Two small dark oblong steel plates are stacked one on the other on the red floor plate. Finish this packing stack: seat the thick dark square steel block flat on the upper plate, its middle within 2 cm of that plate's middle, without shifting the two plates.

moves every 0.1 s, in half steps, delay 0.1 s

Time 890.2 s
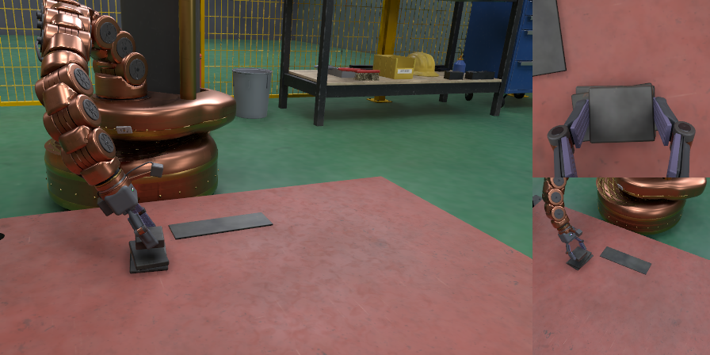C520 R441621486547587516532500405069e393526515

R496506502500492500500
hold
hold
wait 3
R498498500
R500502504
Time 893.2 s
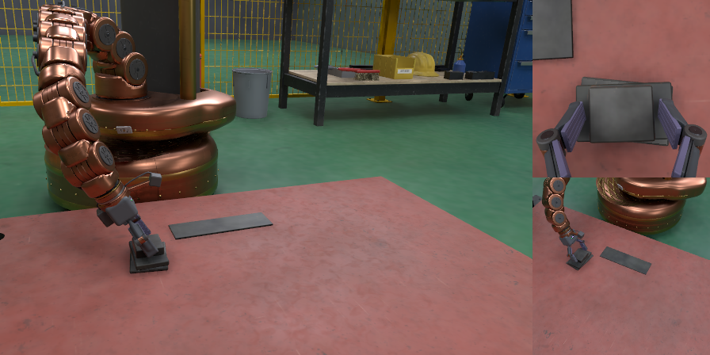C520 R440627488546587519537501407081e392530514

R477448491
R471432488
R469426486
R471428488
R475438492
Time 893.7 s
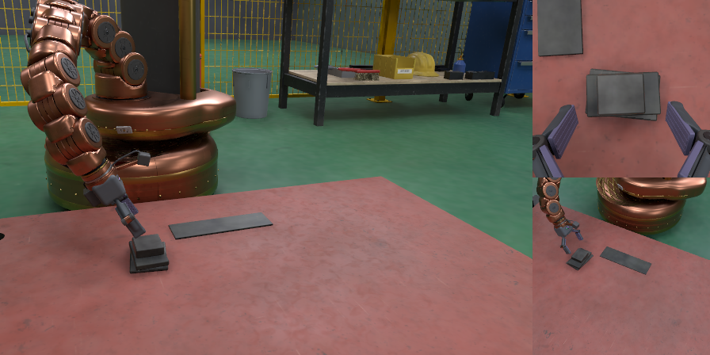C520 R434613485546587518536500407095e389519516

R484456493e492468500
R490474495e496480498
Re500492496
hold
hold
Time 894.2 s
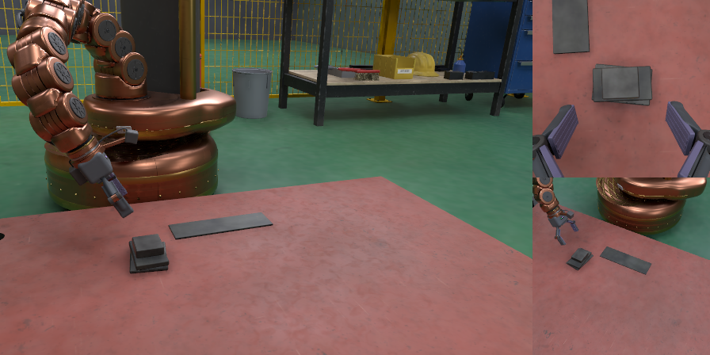C520 R430602483546587518537500407095e387512517

hold
hold
hold
hold
hold
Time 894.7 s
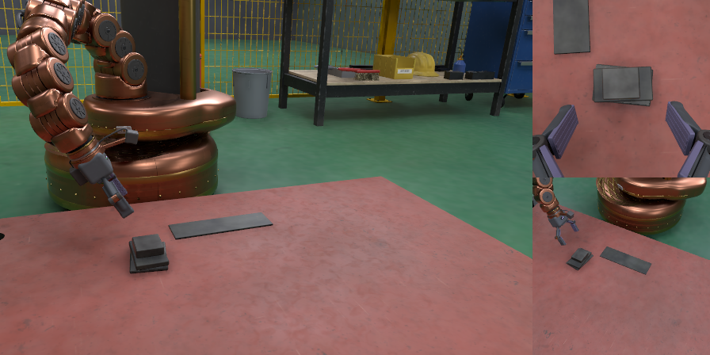C520 R430602483546587519537501407095e387512517

hold
hold
hold
hold
hold
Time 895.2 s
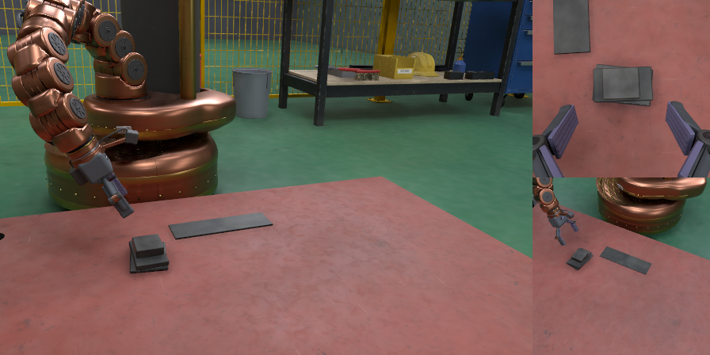C520 R430602483546587519537501407095e387512517

done
